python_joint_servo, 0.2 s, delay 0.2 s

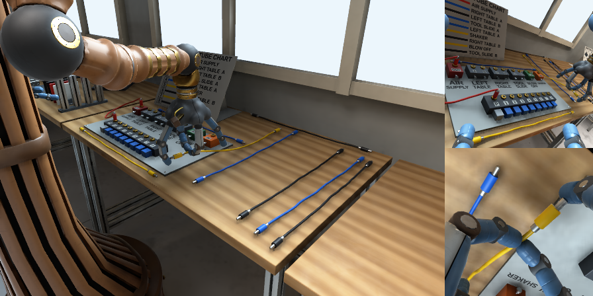R joints -52 -41 33 119 21 -83 -56, 309 -319 67, 0 0 -100, 19 98 0, 0, tips 0 -9 165, 75 -1 180, 0 10 165, -121 0 174. L joints 13 -56 33 98 126 -90 34, 122 296 245, 84 -55 2, -19 -26 95, 195, tips 0 110 179, 110 0 179, 0 -109 179, -109 0 179. Torso joints 622. Camera -220 -1006 505, 63 64 -44, 72 -70 0
right.servo_j([-0.903, -0.717, 0.568, 2.070, 0.363, -1.445, -0.973])
right.gripper.move(0.000)
right.move_thumb(0.000, -0.009, 0.165)
right.move_index(0.075, -0.001, 0.180)
right.move_middle(0.000, 0.010, 0.165)
right.move_ring(-0.121, 0.000, 0.174)
left.servo_j([0.227, -0.973, 0.576, 1.708, 2.197, -1.567, 0.585])
left.gripper.move(0.195)
left.move_thumb(0.000, 0.110, 0.179)
left.move_index(0.110, 0.000, 0.179)
left.move_middle(0.000, -0.109, 0.179)
left.move_ring(-0.109, 0.000, 0.179)
torso.move(0.622)

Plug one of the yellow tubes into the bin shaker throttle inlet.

right.move_thumb(0.000, -0.003, 0.160)
right.move_index(0.079, -0.001, 0.180)
right.move_middle(0.000, 0.001, 0.159)
right.move_ring(-0.122, 0.000, 0.174)
left.move_middle(0.000, -0.110, 0.179)
left.move_ring(-0.110, 0.000, 0.179)
